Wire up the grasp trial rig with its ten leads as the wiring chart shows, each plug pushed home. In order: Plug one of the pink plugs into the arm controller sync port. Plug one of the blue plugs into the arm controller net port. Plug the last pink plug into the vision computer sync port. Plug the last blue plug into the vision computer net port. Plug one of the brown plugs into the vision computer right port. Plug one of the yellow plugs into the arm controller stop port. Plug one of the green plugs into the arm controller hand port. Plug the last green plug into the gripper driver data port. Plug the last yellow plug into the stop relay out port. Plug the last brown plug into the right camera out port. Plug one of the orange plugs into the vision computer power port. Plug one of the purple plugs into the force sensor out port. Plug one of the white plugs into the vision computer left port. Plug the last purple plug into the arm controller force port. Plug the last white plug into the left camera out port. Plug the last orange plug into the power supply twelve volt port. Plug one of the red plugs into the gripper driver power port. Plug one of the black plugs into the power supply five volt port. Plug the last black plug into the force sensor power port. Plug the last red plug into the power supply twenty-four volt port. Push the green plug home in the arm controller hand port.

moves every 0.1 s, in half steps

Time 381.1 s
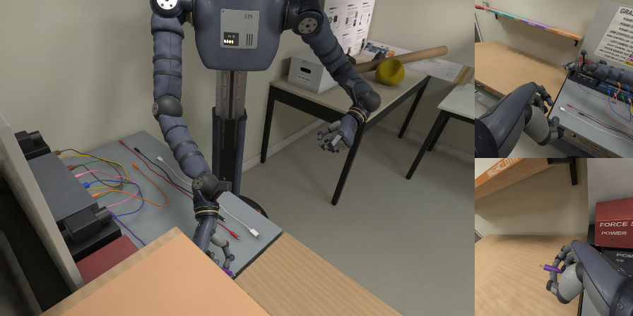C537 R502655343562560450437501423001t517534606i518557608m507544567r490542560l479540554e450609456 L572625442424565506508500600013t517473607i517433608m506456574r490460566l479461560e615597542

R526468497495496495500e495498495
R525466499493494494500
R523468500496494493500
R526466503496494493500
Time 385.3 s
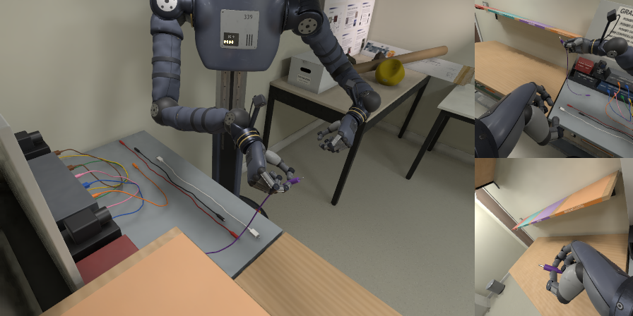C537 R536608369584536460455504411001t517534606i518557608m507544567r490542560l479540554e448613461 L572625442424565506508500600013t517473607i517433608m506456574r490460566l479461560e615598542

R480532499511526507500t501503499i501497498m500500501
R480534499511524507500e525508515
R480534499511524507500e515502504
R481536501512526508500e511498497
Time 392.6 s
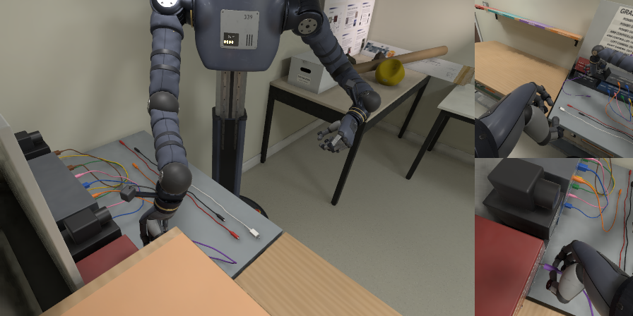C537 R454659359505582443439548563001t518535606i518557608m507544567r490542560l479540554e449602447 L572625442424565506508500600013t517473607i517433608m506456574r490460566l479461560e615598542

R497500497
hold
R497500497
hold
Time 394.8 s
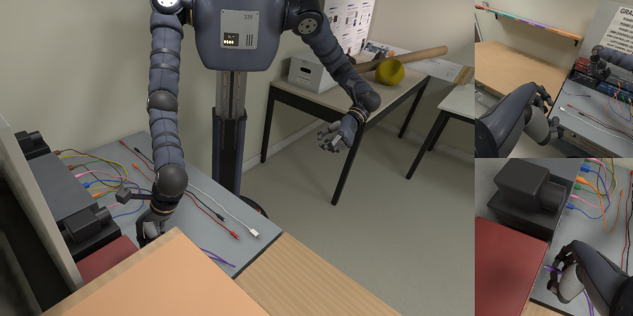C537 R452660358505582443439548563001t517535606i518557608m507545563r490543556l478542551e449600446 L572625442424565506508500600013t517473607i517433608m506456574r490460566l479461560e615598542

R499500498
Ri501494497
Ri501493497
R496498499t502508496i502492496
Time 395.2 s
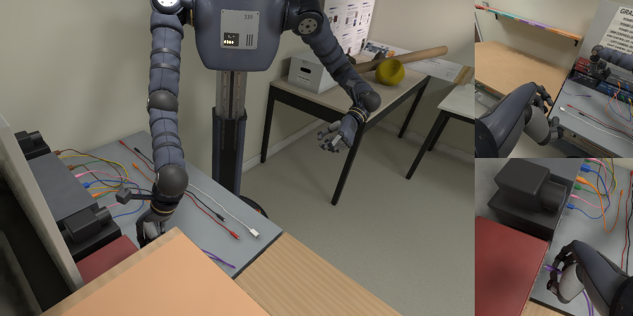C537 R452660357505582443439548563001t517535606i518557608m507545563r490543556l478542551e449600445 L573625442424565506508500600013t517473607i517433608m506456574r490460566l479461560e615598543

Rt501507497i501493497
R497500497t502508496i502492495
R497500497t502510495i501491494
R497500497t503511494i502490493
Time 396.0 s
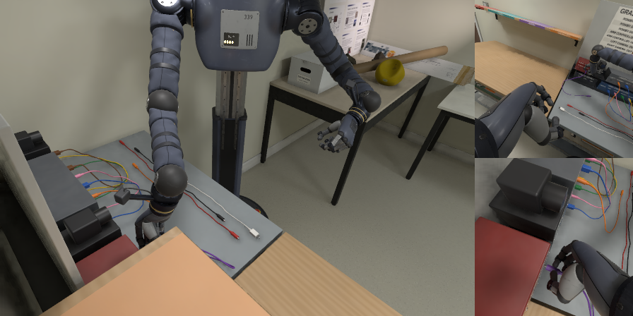C537 R452659357505582443439548563000t517535606i518556608m507545563r490543556l478542551e449600445 L572625442424565506508500600013t517473607i517433608m506456574r490460566l479461560e615598542

hold
hold
hold
R497502497
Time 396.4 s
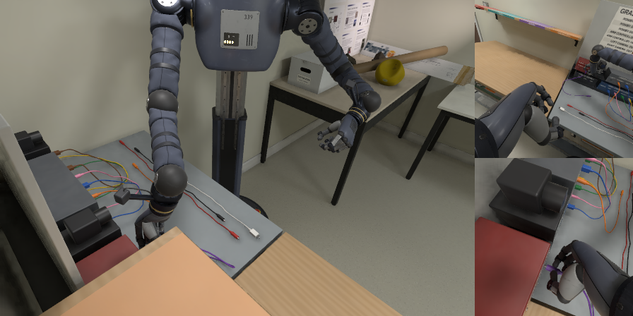C537 R452659357505582443439548563000t517535606i518556608m507545563r490543556l478542551e449600445 L573625442424565506508500600013t517473607i517433608m506456574r490460566l479461560e615598542

R495502496
R493500496
R493500496
R493500494
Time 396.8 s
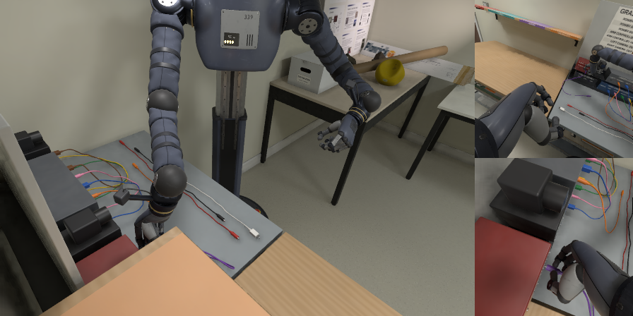C537 R452660357505582443439548563000t517535606i518556608m507545563r490543556l478542551e449599445 L573625442424565506508501600013t517473607i517433608m506456574r490460566l479461560e615598543

R491500494
R491500494
R489500493
R489500493
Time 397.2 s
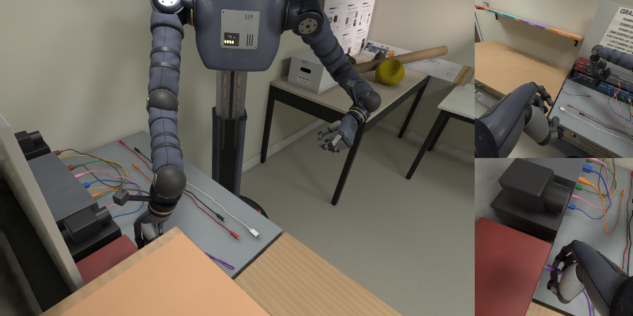C537 R451660356505582443439548563000t516536605i519556608m507545563r490543556l478542551e449599444 L573625442424565506508501600013t517473607i517433608m506456574r490460566l479461560e615598543

R489500493
R489500493
R490500491
R488500491
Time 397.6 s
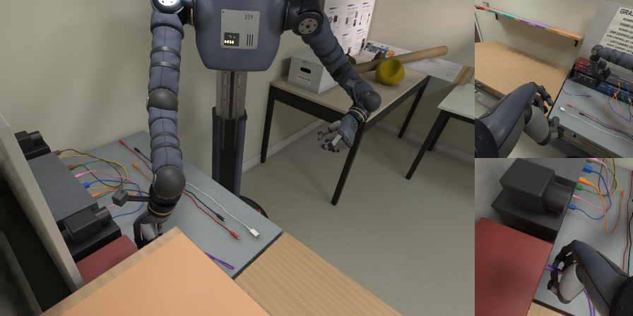C537 R451660356505582443439548563000t516536605i519556608m507545563r490543556l478542551e449599444 L573625442424565506508501600013t517473607i517433608m506456574r490460566l479461560e615598543

hold
hold
hold
hold
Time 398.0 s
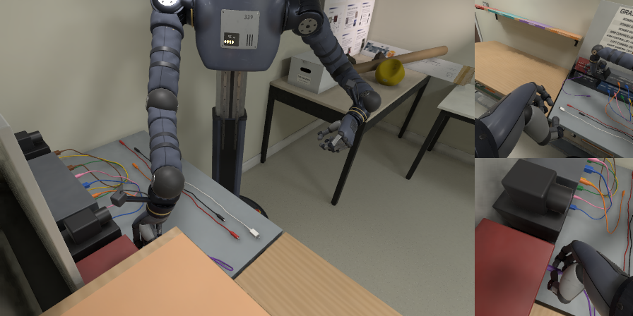C537 R451660356505582443439548563000t516536605i519556608m507545563r490543556l478542551e449598444 L573625442424565506508501600013t517473607i517433608m506456574r490460566l479461560e615598542

hold
R495500496
R496500499
R499500502
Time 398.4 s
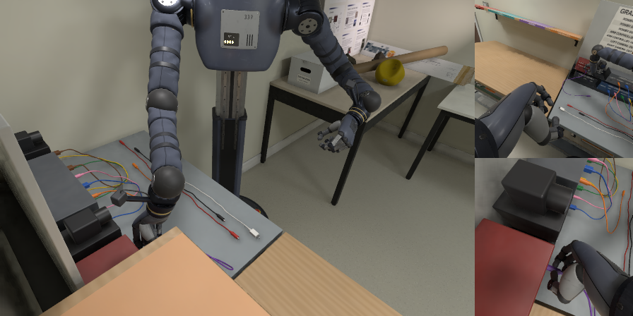C537 R451659356505582443439548563000t516536605i519556608m507545563r490543556l478542551e449598444 L573625442424565506508500600013t517473607i517433608m506456574r490460566l479461560e615598542

R501500504
R503500505
Rt504512494i502489494
Rt504514493i503488493
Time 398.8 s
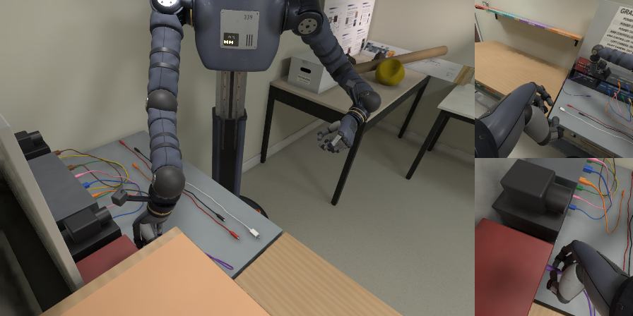C537 R451659356505582443439548563000t518535606i519556608m507545563r490543556l478542551e449599444 L572625442424565506508500600013t517473607i517433608m506456574r490460566l479461560e615598542

hold
hold
Rt503514492
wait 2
Rt501507496i501494496
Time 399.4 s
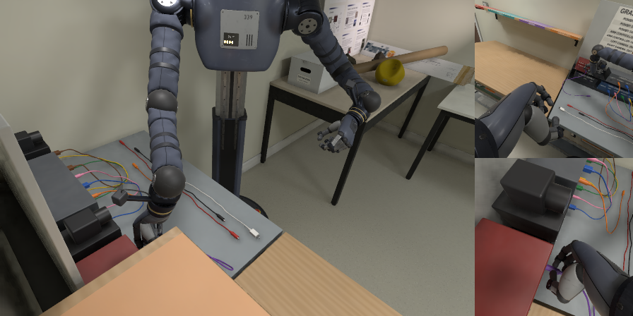C537 R451659356505582443439548563000t518535606i519556608m507545562r490543556l478542551e449599444 L572625442424565506508500600013t517473607i517433608m506456574r490460566l479461560e615598542

R499500502t499500500i500499500
Rt500498500i500501500
Rt500497501i499503500
Rt501496500i500504499
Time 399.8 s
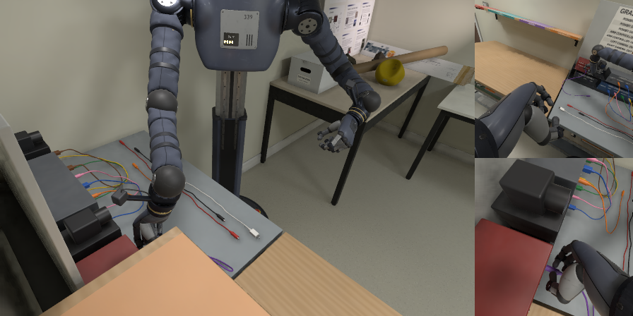C537 R451659356505582443439548563004t518533607i518558608m507545562r490543556l478542551e449599444 L572625442424565506508500600013t517473607i517433608m506456574r490460566l479461560e615598542

Rt500494501i499508500m500499503r500499502l500499501
Rt500496500m500499506r500497503l500500503
Rt500499500r500498506l500499504
Ri500501500m499500506r500499504l501497504
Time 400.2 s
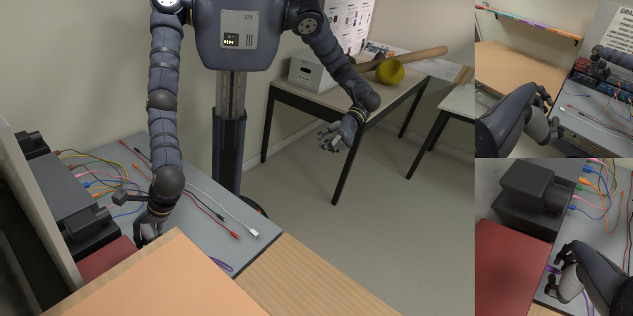C537 R451660356505582443439548563011t518529607i517565608m507544568r490540560l478541554e449599444 L572625442424565506508500600013t517473607i517433608m506456574r490460566l479461560e615598543

R500494506m499500505r500500503l501498505
R505486514m500499505r500500502
R508478523499496502500r500500502
R516472531499494504500m500500502r500500502l500500502
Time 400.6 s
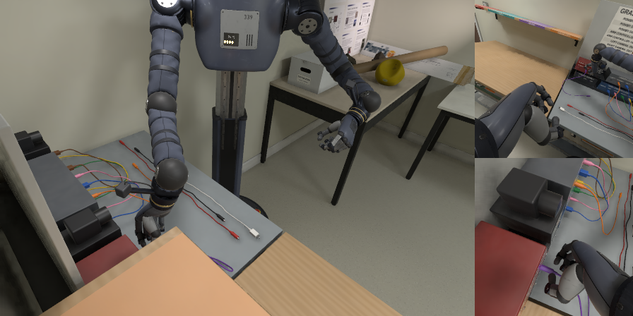C537 R452656360506582443437547562010t518529607i518565608m507543574r490540563l479539559e448602447 L572625442424565506508500600013t517473607i517433608m506456574r490460566l479461560e615598542

R528476541500486508500r500500502
R540484544500478515500r500500502
R547492542500474516500
R550498538500472516500r500500501
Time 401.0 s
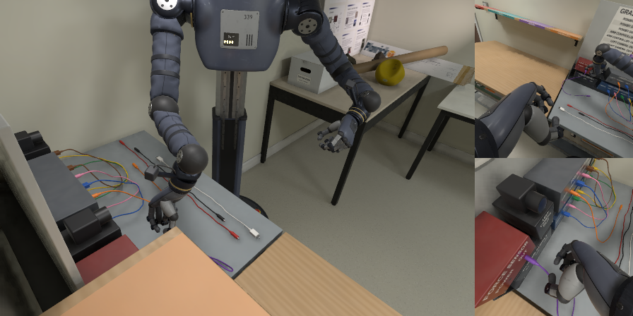C537 R461653369507582444423540550010t518529607i518565608m506544574r490540566l478539560e447609455 L572625442424565506508500600013t517473607i517433608m506456574r490460566l479461560e615598542

R550500537500472516500
R548502536500472516500e498516522
R547506534498472516500t500499500
R545508533498472514500
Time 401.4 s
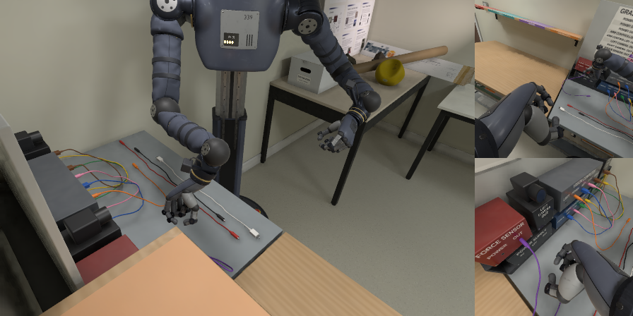C537 R472653377508583444410530532010t518529607i518565608m506544574r490540566l478539560e447613461 L572625442424565506508500600013t517473607i517433608m506456574r490460566l479461560e615598542

R545510531499470512500
R543512531499470512500i500501500
R542514528499470512500
R543514526499470512500t500499500e492506512
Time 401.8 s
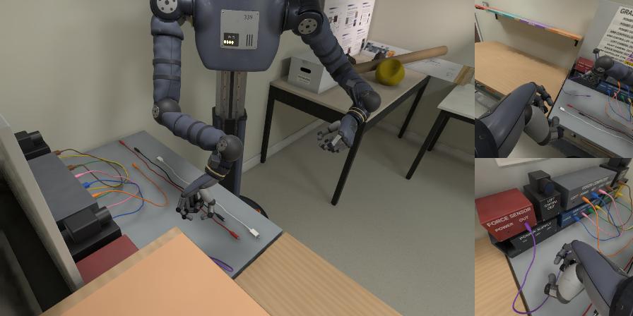C537 R482656384513583446403522510011t518528607i518566608m506544574r490540566l478539560e447616466 L572625442424565506508500600013t517473607i517433608m506456574r490460566l479461560e615598542

R543514526499470510500
R541514524499468510500i500501500
R541514524499468510500
R541514526499470510500t499499500
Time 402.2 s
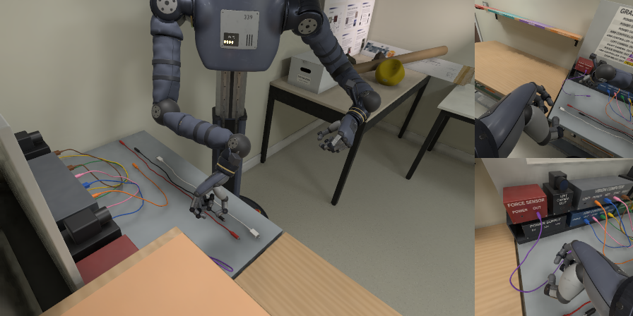C537 R491659389519584449402513486012t518528607i518567608m506544574r490540566l478539560e446617468 L572625442424565506508500600013t517473607i517433608m506456574r490460566l479461560e615598542

R543514524499470510500
R541514524499470510500i499501500
R543516526499468510500t500499500e495502503
R542520528499468510500
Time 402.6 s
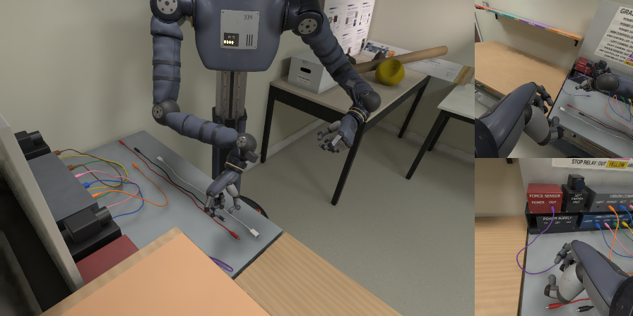C537 R501663395523586454407505463014t517527607i517568608m506544574r490540566l478539560e446618469 L572625442424565506508500600013t517473607i517433608m506456574r490460566l479461560e615598542

R545524527499470510500
R548532530500470508500
R550538530499474504500
R548542528499478502500
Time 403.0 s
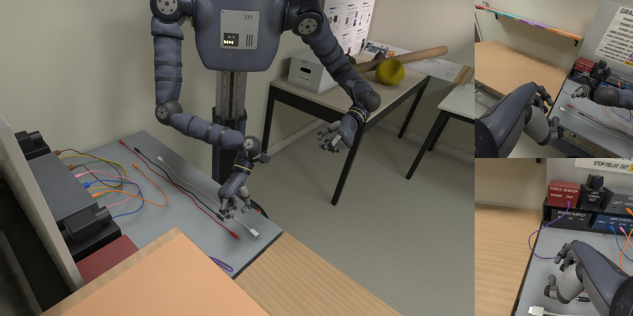C537 R512670402528587458416500445014t517526607i517568608m506544574r490540566l478539560e448619471 L572625442424565506508500600013t517473607i517433608m506456574r490460566l479461560e615598542

R546546523499480502500e520500503
R542550522500482500500
R540554521501484498500
R536556520500486500500
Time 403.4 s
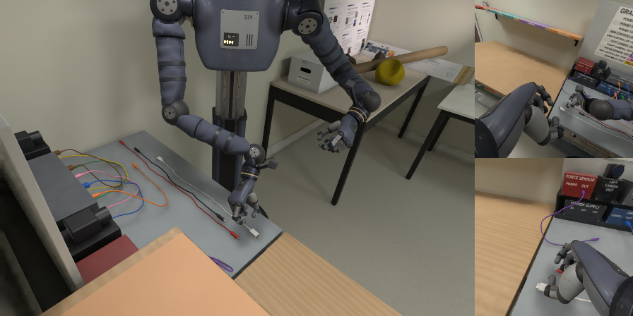C537 R521682407533587462424500435014t517526607i517568608m506544574r490540566l478539560e453619473 L572625442424565506508500600013t517473607i517433608m506456574r490460566l479461560e615598542

R527552516500490500500
R514548510e522494494
R505538505
R502526501e511494489
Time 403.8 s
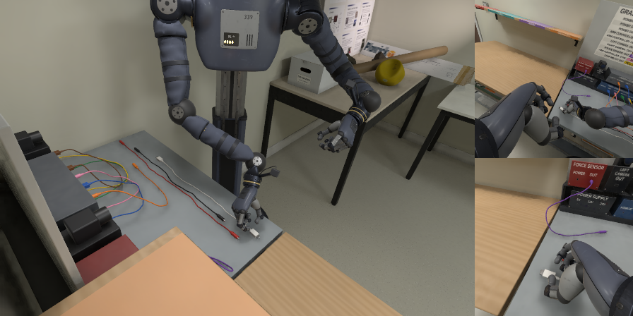C537 R524691409534587463426500432014t517526607i517568608m506544574r490540566l478539560e459618473 L572625442424565506508500600013t517473607i517433608m506456574r490460566l479461560e615598542

R500514500
hold
R499500502
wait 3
R500502500
